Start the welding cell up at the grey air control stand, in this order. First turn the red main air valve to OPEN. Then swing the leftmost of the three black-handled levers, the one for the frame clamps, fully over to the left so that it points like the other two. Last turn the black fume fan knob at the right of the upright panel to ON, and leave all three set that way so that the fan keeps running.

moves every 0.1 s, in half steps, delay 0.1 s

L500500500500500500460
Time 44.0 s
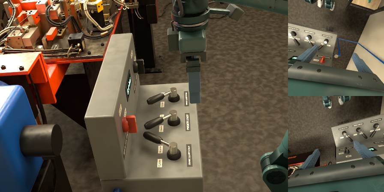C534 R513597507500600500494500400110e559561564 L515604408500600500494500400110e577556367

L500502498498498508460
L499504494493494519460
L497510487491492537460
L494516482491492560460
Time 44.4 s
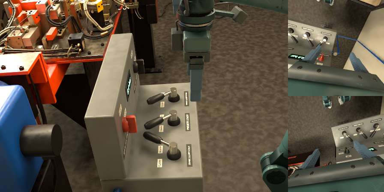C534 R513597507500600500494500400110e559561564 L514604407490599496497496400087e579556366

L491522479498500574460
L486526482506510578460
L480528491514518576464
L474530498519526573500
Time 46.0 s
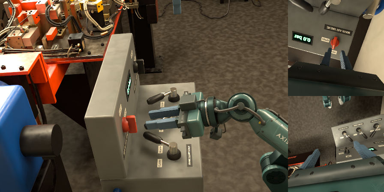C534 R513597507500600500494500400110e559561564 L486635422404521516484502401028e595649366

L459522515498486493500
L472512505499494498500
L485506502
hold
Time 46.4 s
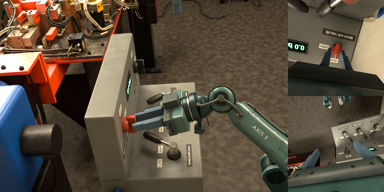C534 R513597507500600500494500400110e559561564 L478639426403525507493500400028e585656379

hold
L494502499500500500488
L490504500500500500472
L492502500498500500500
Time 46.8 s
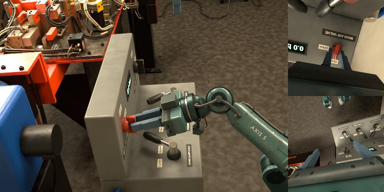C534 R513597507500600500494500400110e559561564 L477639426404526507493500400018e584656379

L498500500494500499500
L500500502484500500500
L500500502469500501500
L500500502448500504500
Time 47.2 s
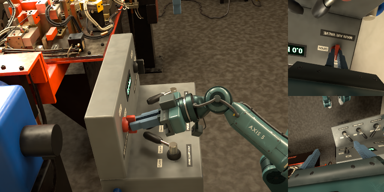C534 R513597507500600500494500400110e559561564 L476639425403526504494492401011e583655379

L500500502431500504500
L500500502423500504500
L500500502419500505500
L500500502419500505500e477476492
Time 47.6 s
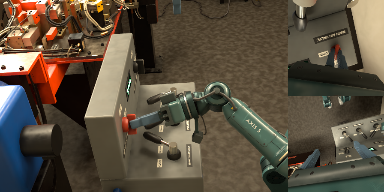C534 R513597507500600500494500400110e559561564 L476639425403521492495444417011e579652378

L500500502419500505500e480478491
L500500502420500505500e481482493
L501500502423500504500e485484494
L501500502431500504500e489484495
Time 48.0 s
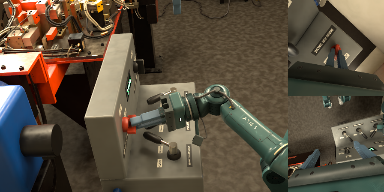C534 R513597507500600500493500400110e559561564 L476639425402509482498407463011e575647376

L501500502442500502500
L501500502460500503500
L501500502477500501500
L501500502490500500500
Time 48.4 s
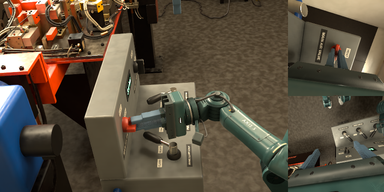C534 R513597507500600500494500400110e559561564 L476639425402500481500400499011e574645375

hold
hold
L501502502496500499517
L504502501
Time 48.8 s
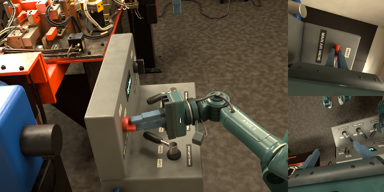C534 R513597507500600500494500400110e559561564 L476639425402500481500400500012e573645374

L513500499
L523500499
L541502510501502488500
L556506524502506474472
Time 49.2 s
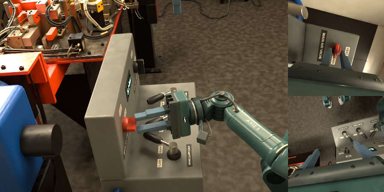C534 R513597507500600500494500400110e559561564 L480639426402501481499400502028e575645374

L554514538504510458500
L544528548504514441500e473484508
L530540553506518435500e460484519
L520550552506518435500e458488527
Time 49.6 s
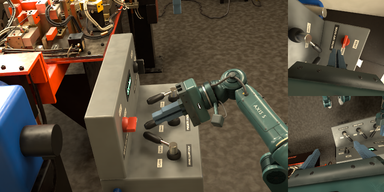C534 R514597507500600500494500400110e559561564 L490643433405530488470405500005e573643373

L509560546505516437500
L502564535505516439500
L496560524505512454500
L495550513503508472500
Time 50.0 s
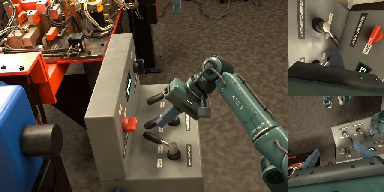C534 R513597507500600500494500400110e559561564 L492657443432573502427432504000e565641379

L495536505501504486500
L496522501
L498510500
hold
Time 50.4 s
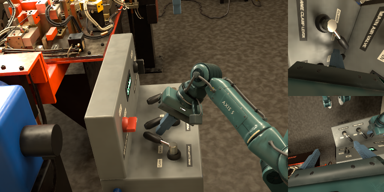C534 R513597507500600500494500400110e559561564 L491664444439579504421439505000e564642382

hold
L492500490500496500500
L485500478500494500500
L480500464500492500500
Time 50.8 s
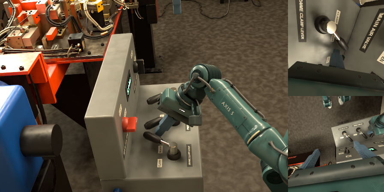C534 R513597507500600500494500400110e559561564 L490664443439579503421439504000e564642381

L477500451500488500500
L477500437498484501500
L481500436500484500500
L487500443500486500500
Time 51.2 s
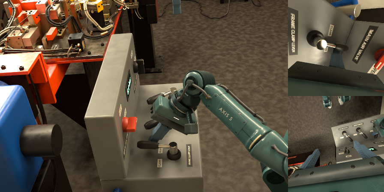C534 R513597507500600500494500400110e559561564 L486664433438579498421438497000e565640378

L491500452498488500500
L495500464498492500500
L496502476
L497504487500498502500
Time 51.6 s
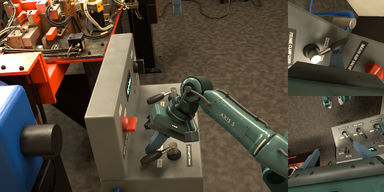C534 R513597507500600500494500400110e559561564 L484663425439579494421439492000e567639375

hold
L499502489498498500500
hold
hold
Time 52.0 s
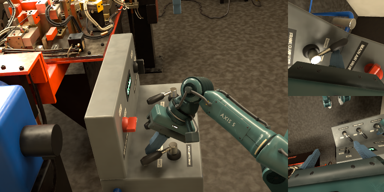C534 R513597507500600500494500400110e559561564 L484663425439579494422439491000e568639375

hold
L501494502505494503500
L503482519515490506500
L511464548530484512500
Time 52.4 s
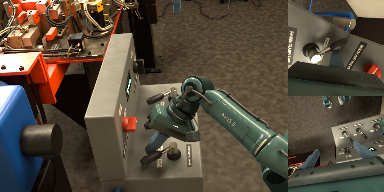C534 R513597507500600500494500400110e559561564 L484662425438578494423438487000e568639375

L516448570541478516528
L519444581549472520500
L518446585554470524500
L517450589556468524500
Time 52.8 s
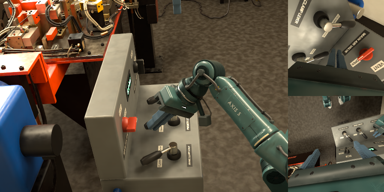C534 R513597507500600500494500400110e559561564 L488652440428569506436438454011e567644380

L518454593556468522500
L518462595556468522500
L517468597556470524500
L514472600556470524500
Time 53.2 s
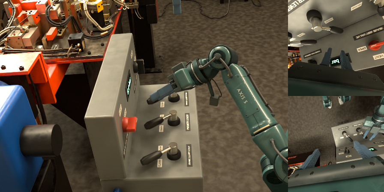C534 R513597507500600500494500400110e559561564 L492642461415551513462457418028e568655396

L511476599554470522500
L504482600549472520500
L496488600543474519500e515512605
L480494588532482514500
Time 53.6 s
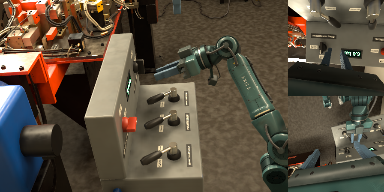C534 R513597507500600500494500400110e559561564 L493638482406532510486488402028e573664420

L464500569518490509500
L455506542509496504500
L455510522
L467508508
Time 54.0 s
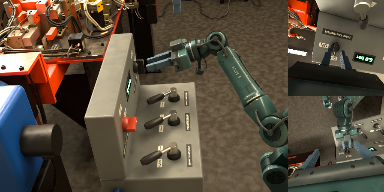C534 R513597507500600500494500400110e559561564 L486638496404526506494500400028e572662435

L481504502
L492502500
hold
hold
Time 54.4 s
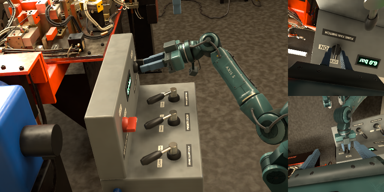C534 R513597507500600500494500400110e559561564 L482639497404526506493500400028e570660437

L494500499498500500488
L492502500498500500472
hold
L500502500496500501500
L501500502483500502500
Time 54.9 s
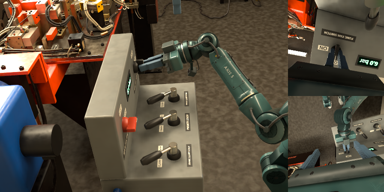C534 R513597507500600500494500400110e559561564 L481639496404526506494500400011e569660437

L501500502468500503500
L501500502450500504500e474480498
L501500502433500504500
L501500502422500506500
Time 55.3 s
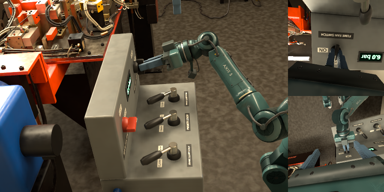C534 R513597507500600500494500400110e559561564 L481639496403525500494477403011e566657436

L501500502419500505500
L501500504419500505500
L501500504420500505500
L501500504420500505500e474474498
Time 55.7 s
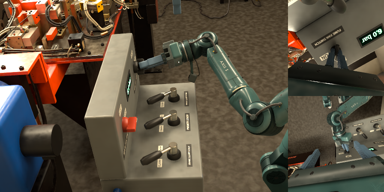C534 R513597507500600500494500400110e559561564 L481639496402518487496427432011e560652436

L501500504422500506500e474474496
L501500504431500504500
L503500505441500504500
L503500505460500503500
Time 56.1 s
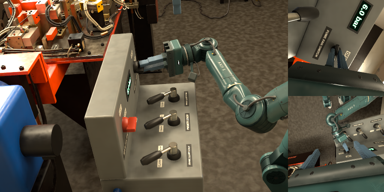C534 R513597507500600500494500400110e559561564 L481639496402505481499402481011e555647435

L503502505477500501500
hold
hold
hold
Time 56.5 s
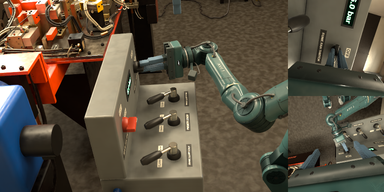C534 R513597507500600500494500400110e559561564 L481639496402500480500400500011e554646435

L503502505496500499529
L507502504
L517500504
L529498499500500500540
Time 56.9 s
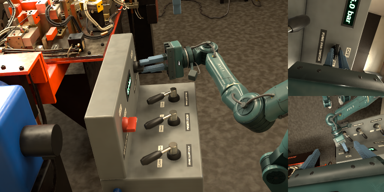C534 R513597507500600500494500400110e559561564 L482639497402500480500400501021e555646435

L548494495504506499540
L567486494511512499540
L578474492515516498540e511518464
L584464492519520497540e510516461
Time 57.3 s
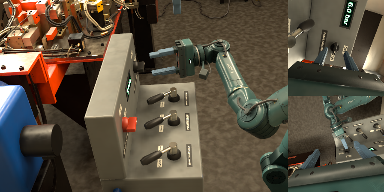C534 R513597507500600500494500400110e559561564 L492638496401501485499400498057e557650431

L580458493522520495534e510514467
L570460492521520497500e510512476
L547468495517514498500
L527480498511510499500
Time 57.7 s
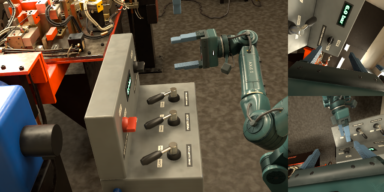C534 R513597507500600500494500400110e559561564 L509629495400505501495402483093e559653424

L510490500
hold
hold
hold
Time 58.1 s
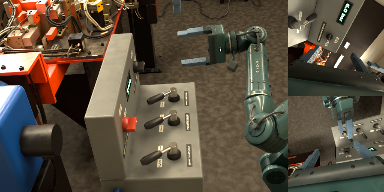C534 R513597507500600500494500400110e559561564 L512627494400506505493403479100e559653423

hold
hold
hold
hold
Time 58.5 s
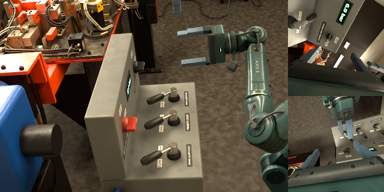C534 R513597507500600500494500400110e559561564 L512627494400506505493403479100e559653423

hold
hold
hold
hold
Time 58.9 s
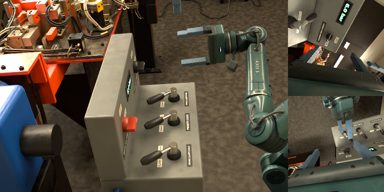C534 R513597507500600500494500400110e559561564 L512627494400506505493403479100e559653423

hold
hold
hold
hold
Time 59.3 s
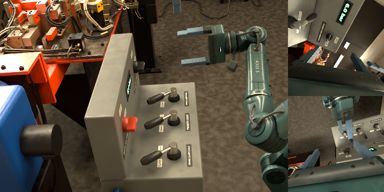C534 R513597507500600500494500400110e559561564 L512627494400506505493403479100e559653423

hold
hold
hold
hold
